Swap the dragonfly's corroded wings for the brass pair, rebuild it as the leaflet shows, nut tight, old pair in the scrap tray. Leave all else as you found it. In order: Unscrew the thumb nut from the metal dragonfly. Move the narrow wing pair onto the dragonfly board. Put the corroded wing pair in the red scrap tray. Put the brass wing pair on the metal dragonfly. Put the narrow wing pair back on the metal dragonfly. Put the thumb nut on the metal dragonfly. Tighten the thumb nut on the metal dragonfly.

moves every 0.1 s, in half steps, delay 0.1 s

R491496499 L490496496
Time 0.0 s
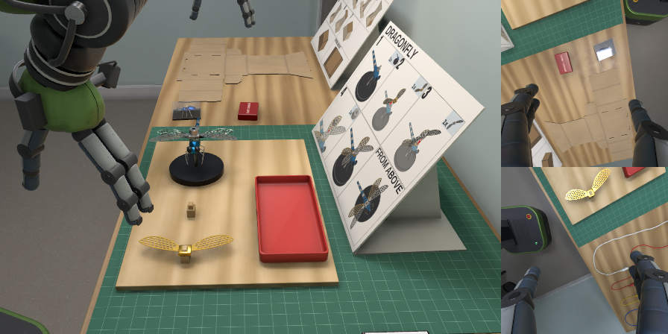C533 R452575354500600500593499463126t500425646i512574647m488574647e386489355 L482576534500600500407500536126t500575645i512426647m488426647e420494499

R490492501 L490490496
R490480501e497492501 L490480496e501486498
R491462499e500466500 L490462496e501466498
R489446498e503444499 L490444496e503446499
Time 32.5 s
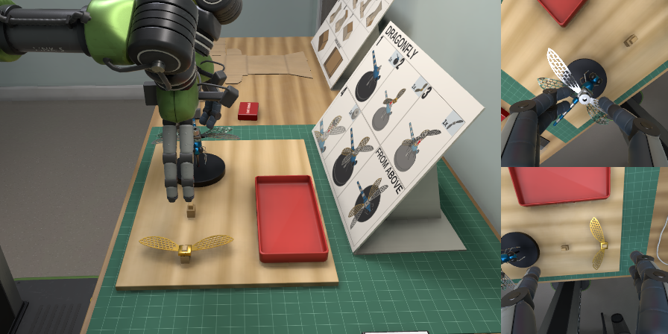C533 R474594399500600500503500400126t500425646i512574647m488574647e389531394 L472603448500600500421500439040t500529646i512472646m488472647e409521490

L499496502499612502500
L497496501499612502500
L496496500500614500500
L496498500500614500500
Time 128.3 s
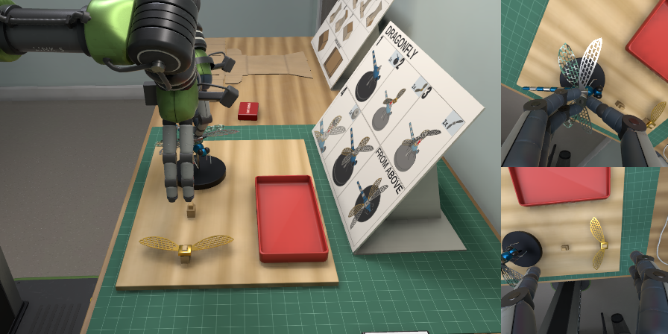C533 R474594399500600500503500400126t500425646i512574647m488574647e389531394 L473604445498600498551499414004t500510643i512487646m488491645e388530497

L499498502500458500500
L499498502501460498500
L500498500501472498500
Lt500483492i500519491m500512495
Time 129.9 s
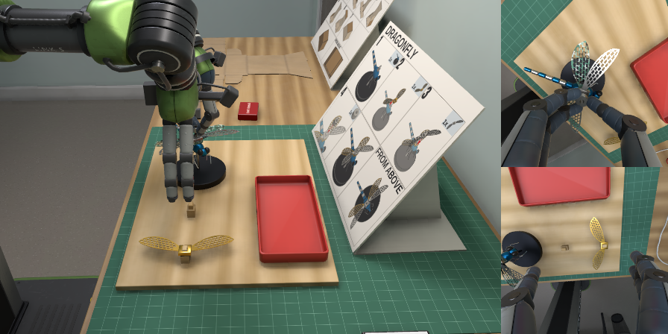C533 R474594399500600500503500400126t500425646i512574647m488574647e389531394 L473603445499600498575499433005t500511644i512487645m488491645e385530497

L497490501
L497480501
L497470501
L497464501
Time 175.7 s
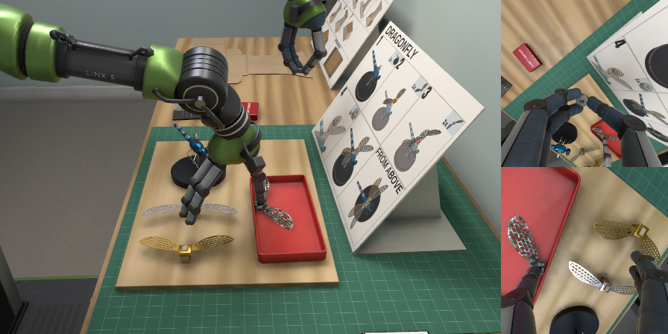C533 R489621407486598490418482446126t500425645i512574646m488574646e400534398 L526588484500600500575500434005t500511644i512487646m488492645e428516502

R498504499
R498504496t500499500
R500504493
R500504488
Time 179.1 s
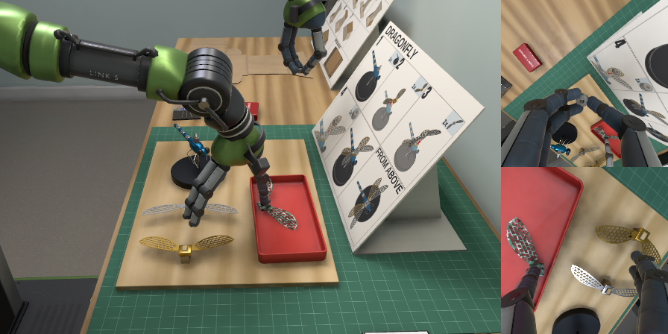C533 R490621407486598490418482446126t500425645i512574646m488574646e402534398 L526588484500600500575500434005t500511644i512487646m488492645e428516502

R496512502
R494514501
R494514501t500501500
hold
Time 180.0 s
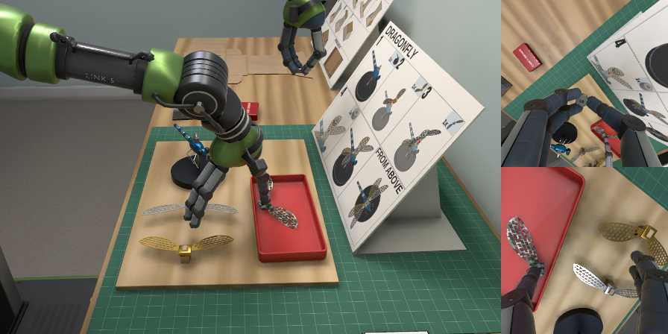C533 R490621408489599491417486446126t500425645i512574646m488574646e401534398 L526588483500600500575500434005t500511644i512487646m488491645e428516502

R497506493
R498506492
R499506490
R500508488t500502500
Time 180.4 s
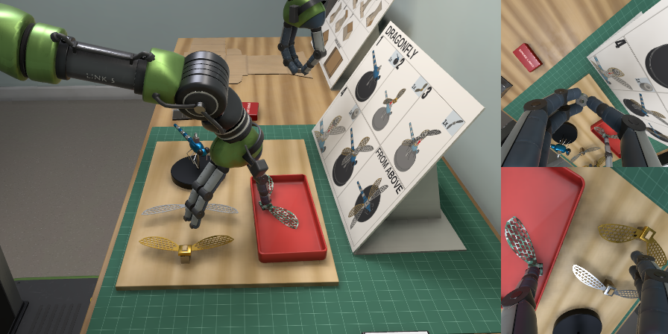C533 R491621407488599491417485446126t500423645i512574646m488574646e401534398 L526588484500600500575500434005t500511644i512487646m488491645e428516502

R501508484t500503501
R502508482
R500508481t500504501
R502508482
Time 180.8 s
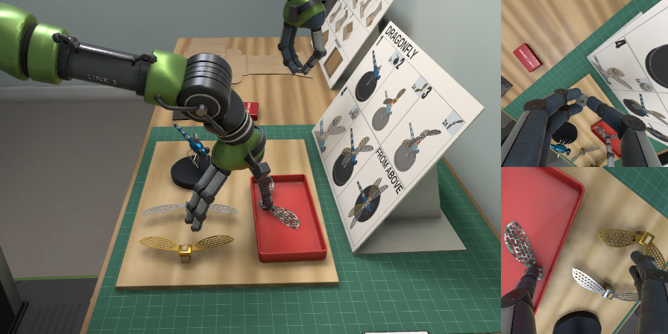C533 R491622405488599491418485445126t500423645i512574646m488574646e403533397 L526588484500600500575500434005t500511644i512487646m488491645e428516502

R501508484
R501508484t500505502
R499508483
R500504486t500501501
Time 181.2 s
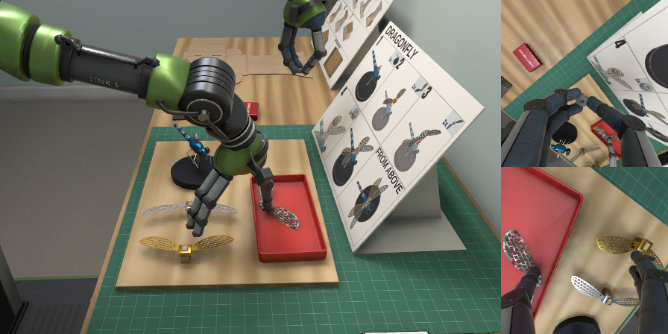C533 R492622403487599491418484446126t500425645i512574646m488574646e404533397 L526588484500600500575500434005t500511644i512487646m488491645e428516502

R498504487
hold
hold
R498502499
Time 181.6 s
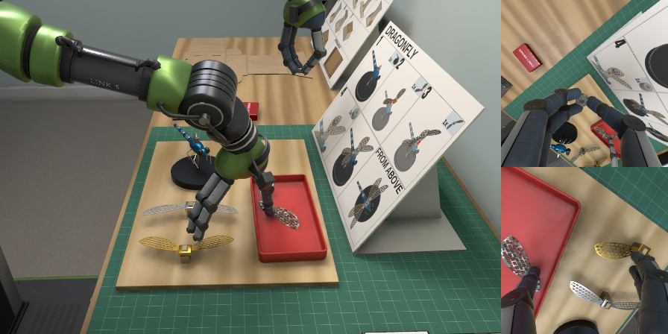C533 R492623401487599490418484446126t500425645i512574646m488574646e405533396 L526588484500600500575500434005t500511644i512487646m488491645e428516502

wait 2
R497498501
R497492501t500501501
R499486502
R502482504501500503500
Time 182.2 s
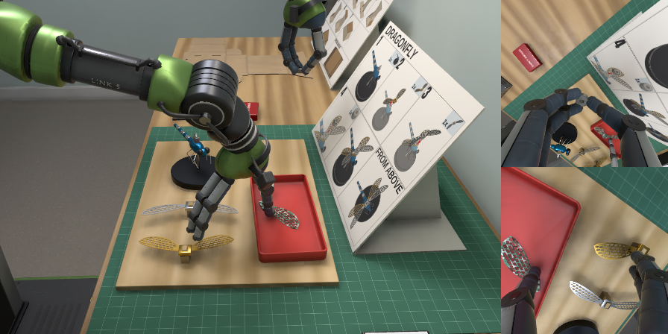C533 R492622401486599490418483446126t500426646i512574646m488574646e405533396 L526588484500600500575500434005t500511644i512487646m488491645e428516502

R505484508t500499499
R506488513t500499499
R510492522
R514496527
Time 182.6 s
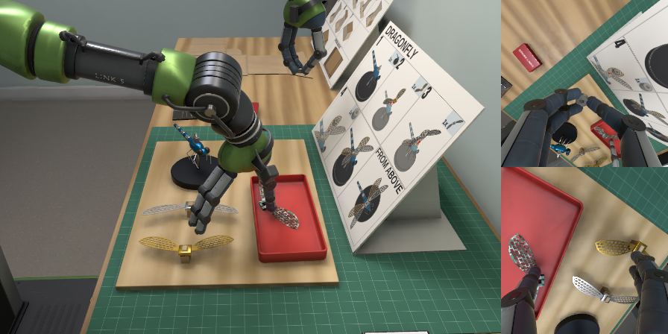C533 R493620402485598490418482446126t500425646i512574646m488574646e405532397 L526588484500600500575500434005t500511644i512487646m488491645e428516502

R516498531
R514500530
R514502527
R510506522
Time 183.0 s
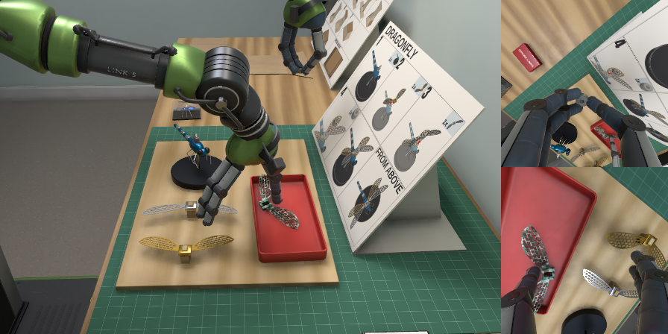C533 R496620407485598490418482446126t500425645i512574646m488574646e409531398 L526588484500600500575500434005t500511644i512487646m488491645e428516502

R507510516
R504510509
R501510503
R497510501
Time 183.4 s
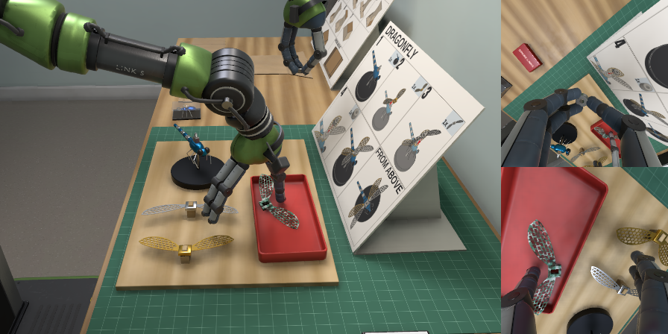C533 R498622410485598490418482446126t500425645i512574646m488574646e412530399 L526588484500600500575500434005t500511644i512487646m488491645e428516502

hold
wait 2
R498498499
R498500496
R497500493
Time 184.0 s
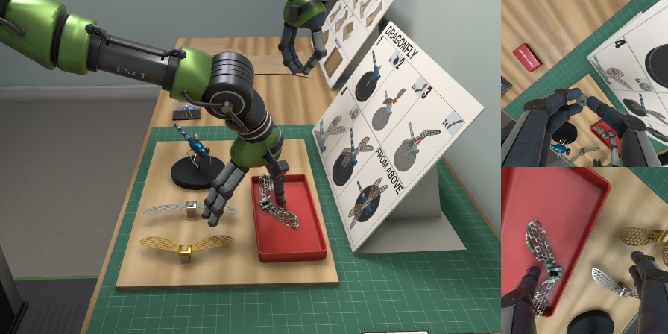C533 R498623410485598490418482446126t500425645i512574646m488574646e412529399 L526588484500600500575500434005t500511644i512487646m488491645e428516502

R498500492
R497498489
R497498486 Lm500509496
R498498485
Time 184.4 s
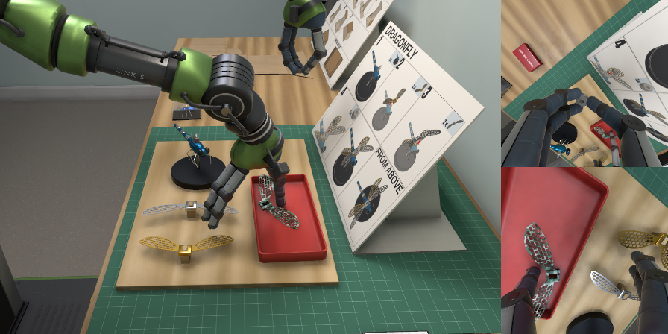C533 R498623408485598491418483446126t500425645i512574646m488574646e412529399 L526588484500600500575500434005t500511644i512487646m488491645e428516502

R499500483
R500500481
R498498480
R498498480
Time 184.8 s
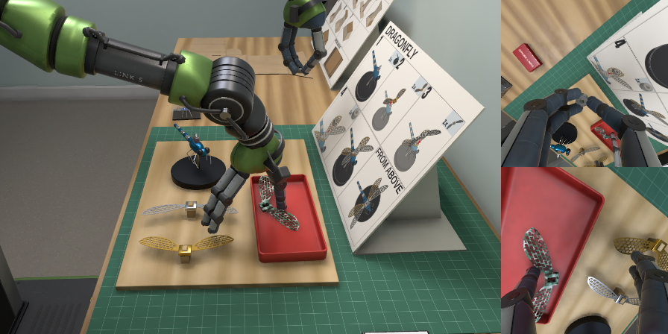C533 R498623405485598491418483446126t500424645i512574646m488574646e413529398 L526588484500600500575500434005t500511644i512487646m488491645e428516502

R500498481
R500500481t500501501
R501500484
R500500486
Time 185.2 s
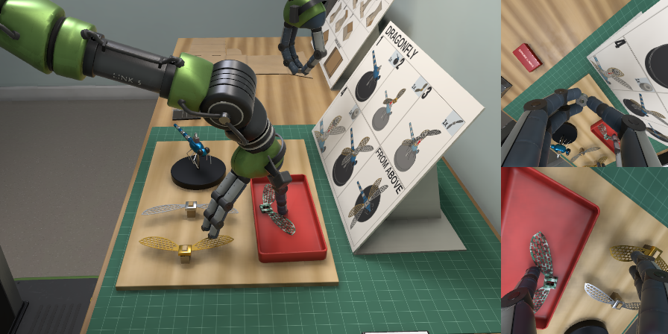C533 R498623402485598491418483446126t500424645i512574646m488574646e413529397 L526588484500600500575500434005t500511644i512487646m488491645e428516502

R498500487
hold
R497500493
hold
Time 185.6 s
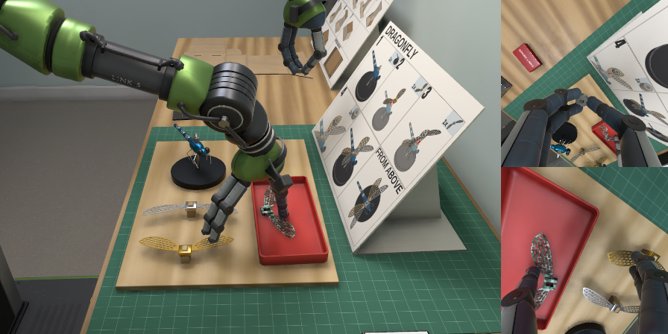C533 R498623400486599491418483446126t500424645i512574646m488574646e413529396 L526588484500600500575500434005t500511644i512487646m488491645e428516502

Rt500502500
hold
hold
R498498499t500502501
R499498497t500503501
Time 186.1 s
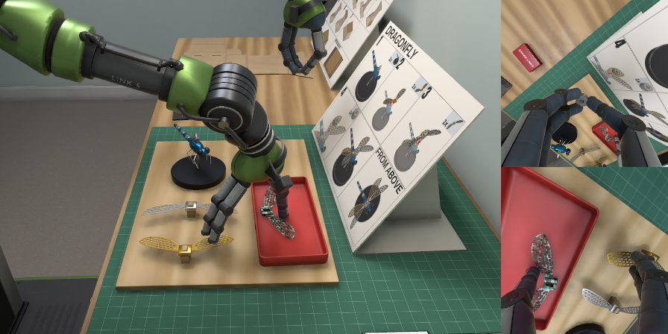C533 R498623400486599491418483446126t500424645i512574646m488574646e413529396 L526588484500600500575500434005t500511644i512487646m488491645e428516502

R500498493
R499498490
R497498489
R497498489t500501501
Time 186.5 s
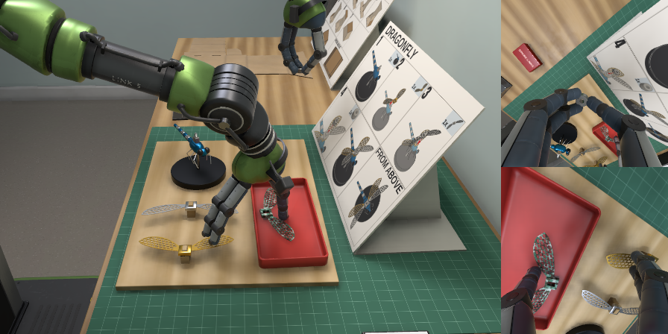C533 R499623399485598491418483446126t500426645i512574646m488574646e413529396 L526588484500600500575500434005t500511644i512487646m488491645e428516502

R496498491t500500501
R498498492
hold
R500496500
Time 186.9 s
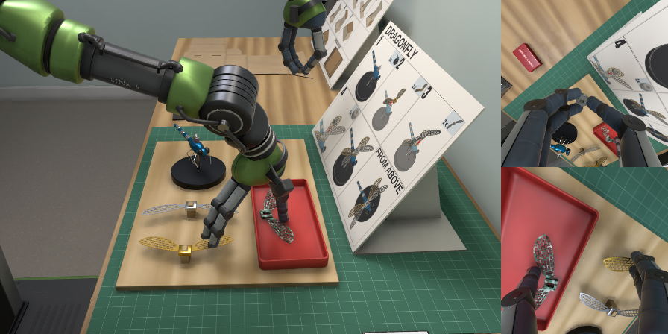C533 R499623397485598491418483446126t500425646i512574646m488574646e413529395 L526588484500600500575500434005t500511644i512487646m488491645e428516502

R501490503
R501484503
R499478502t500500499
R496472500t500499499
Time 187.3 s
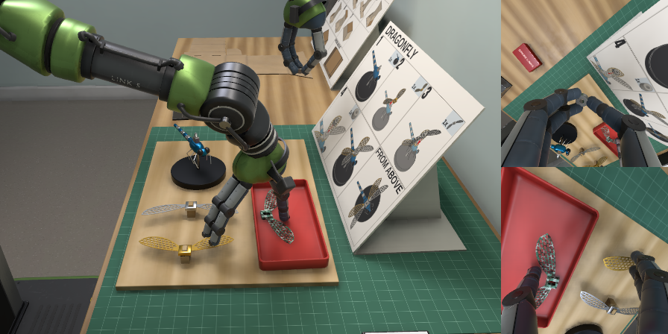C533 R499622397485598491418483446126t500426646i512574646m488574646e413529395 L526588484500600500575500434005t500511644i512487646m488491645e428516502

R493470500
R492472497
R492480497
R495486497
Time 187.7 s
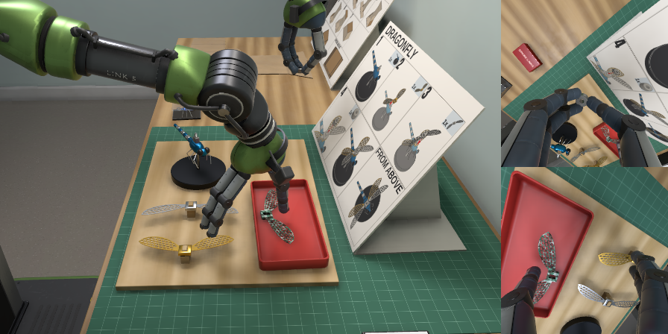C533 R498617397485598490418482446126t500425645i512574646m488574646e410530395 L526588484500600500575500434005t500511644i512487646m488491645e428516502

hold
hold
hold
R497496501 L497496501
R497486501e504488500 L497488501e507484500
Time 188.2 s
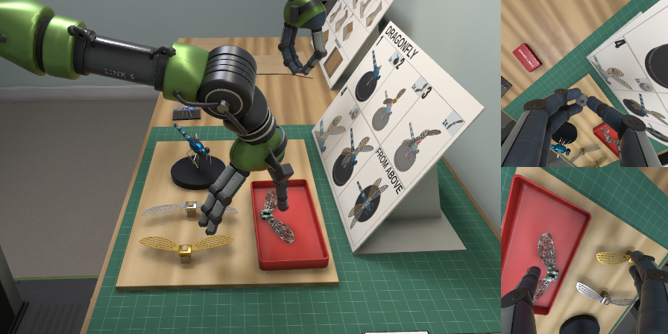C533 R498616397485598490418482446126t500425645i512574646m488574646e409531395 L526588484500600500575500434005t500511644i512487646m488491645e428516502

R497472501e504474500 L497474501e507470500
R497460501e507458500 L497460501e507456500
R497460501e507456500 L497458501e507454500
R497472501 L496470500
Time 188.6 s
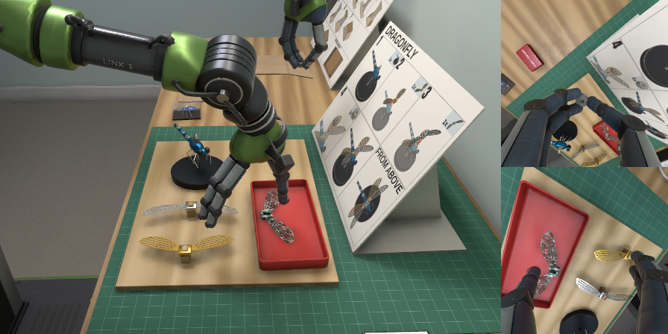C533 R498612397485598490418482446126t500425645i512574646m488574646e409528395 L526584484500600500575500434005t500511644i512487646m488491645e428513502

hold
hold
hold
hold
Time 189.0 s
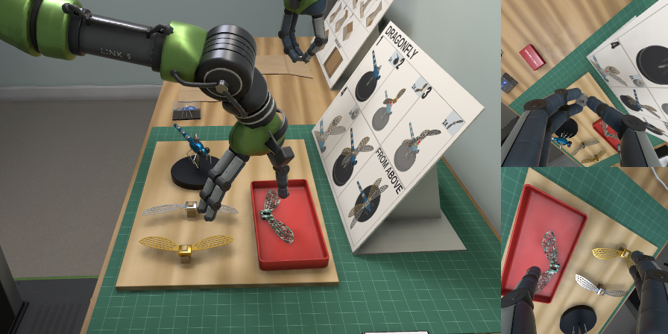C533 R498609397485598490418482446126t500425645i512574646m488574646e409524395 L526581483500600500575500434005t500511644i512487646m488491645e428510502

hold
hold
R490498496501494498500t500506500i500494500m500494500
R484498495501486498500t500512500i500488500m500488500
R477500491504480498500t500512500i500488500m500488500
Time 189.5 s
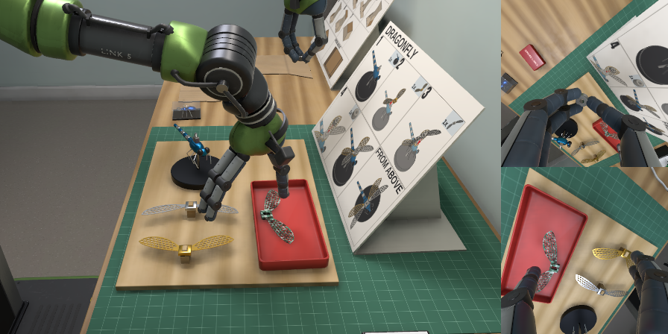C533 R498609397485598490418483445126t500426646i512573647m488572647e409525395 L526581483500600500575500434005t500511644i512487646m488491645e428510502

R474500489504476498500t500511500i500489500m500489500
R473500486504474498500t500511500i500489500m500489500
R471500487504470498500t500511500i500489500m500489500
R471500487506468499500t500511500i500489500m500489500
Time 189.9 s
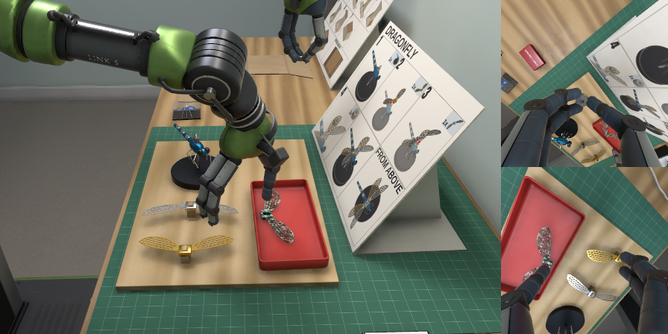C533 R494610395488599491426485435098t500442646i512557647m488557647e405526394 L526581483500600500575500434005t500511644i512487646m488491645e428510502

R468500487507466497500t500511500i500489500m500489500
R468502487507464497500t500511500i500488500m500488500
R466504486507464497500t500511500i500488500m500488500
R466504486507462497500t500511500i500488500m500488500
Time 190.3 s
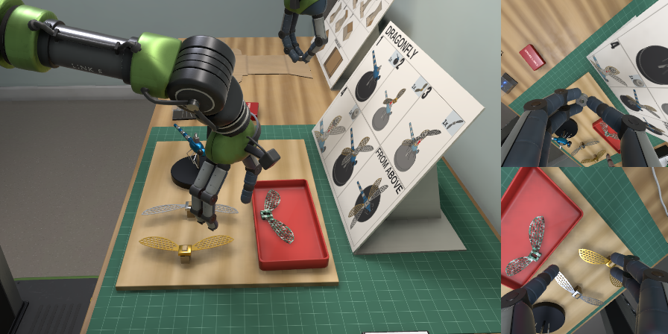C533 R489610393491599492439488421071t500455646i512544647m488544647e401528393 L526581483500600500575500434005t500511644i512487646m488491645e428510502

R466504486507462497500t500512500i500488500m500488500
R466504486507462497500t500512500i500488500m500488500
R466504486505462496500t500503500i500499500m500499500
R468506487506462499500t500506498i500495499m500495499
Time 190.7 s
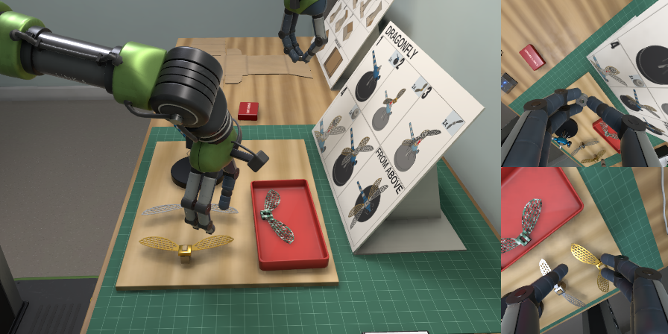C533 R484611390495600494458492409043t500469646i512530647m488530647e398528392 L526581483500600500575500434005t500511644i512487646m488491645e428510502

R468508487506462499500t500505500i500496500m500496500
R471510489506466499500
R471514489504470498500t500501500i500499500m500499500
R475516491504474498500t500505498i500495499m500495499
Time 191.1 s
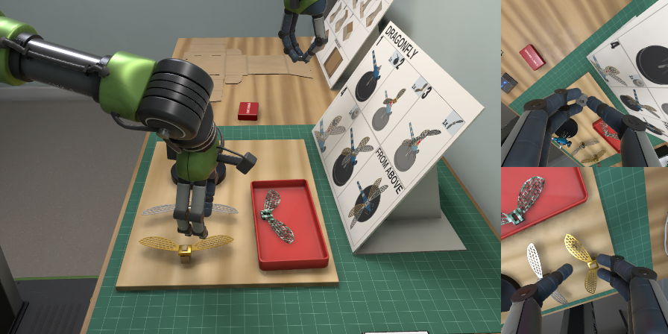C533 R479612388497600496479496402033t500475646i512525647m488525647e397529391 L526581483500600500575500434005t500511644i512487646m488491645e428510502

R476518490504476498500t500501500i500498500m500498500
R479518492504478498500t500505499i500497499m500497499
R481518493504480498500t500508498i500494498m500494498
R484516495503482499500t500499500i500500501m500501500
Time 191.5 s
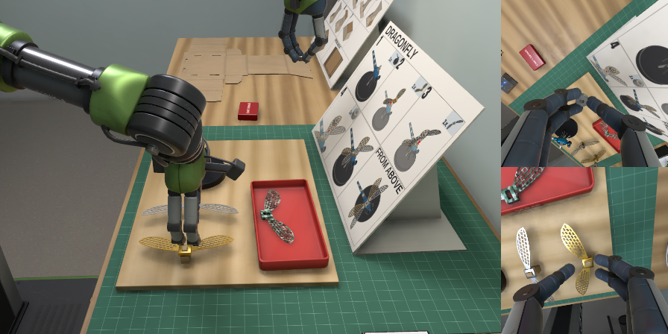C533 R475616386499600498493498400027t500478645i512523646m488522646e396529390 L526581483500600500575500434005t500511644i512487646m488491645e428510502

R487514494503484499500t500496501i500501501m500502501
R490510496i500503501
hold
R494500501500498500500
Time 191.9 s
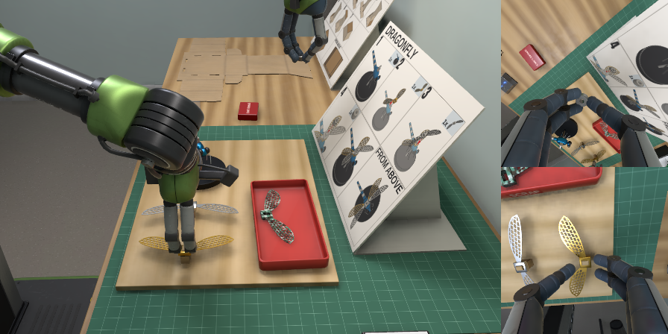C533 R473618385500600500503500400027t500477645i512522647m488522646e397529389 L526581483500600500575500434005t500511644i512487646m488491645e428510502

hold
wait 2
R500502500
R498506499
R497508501
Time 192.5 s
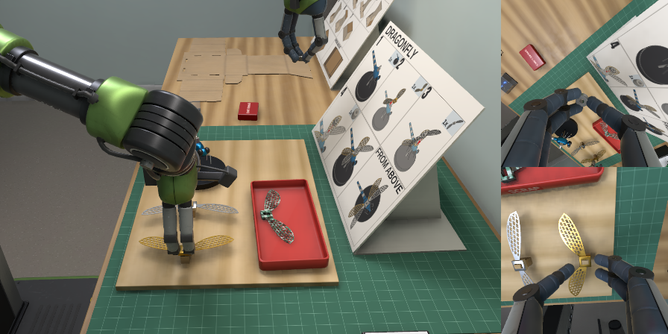C533 R473619385500600500504500400028t500477645i512523646m488522647e397529389 L526581483500600500575500434005t500511644i512487646m488491645e428510502

R496512500 Li500517492m500510495
R496514500
R497516501
R497514501
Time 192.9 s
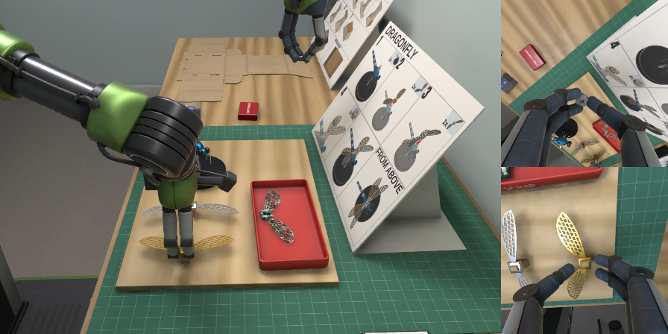C533 R473621385500600500504500400028t500477645i512523646m488522647e398528389 L526581483500600500575500434005t500511644i512487646m488492645e428510502

R497514501
R497512501
R496510500
hold
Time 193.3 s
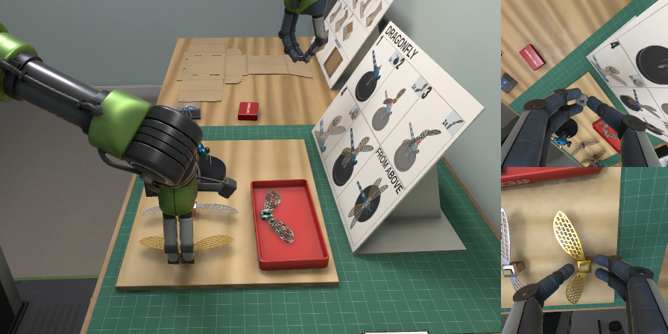C533 R473624385500600500504500400028t500477645i512523646m488522647e400528388 L526581483500600500575500434005t500511644i512487646m488492645e428510502

hold
hold
R499500502
hold
R501500503
